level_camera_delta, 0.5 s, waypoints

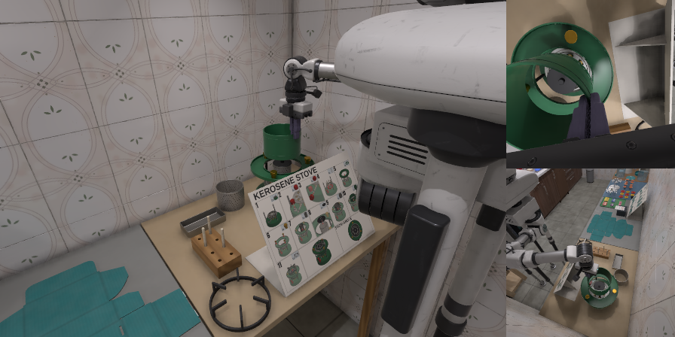R 129 355 938, 0 100 0, 60 0 -80, 3. Base. Camera 671, -2 45 89, 100 5 0

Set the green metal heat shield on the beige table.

R410501429500564500497
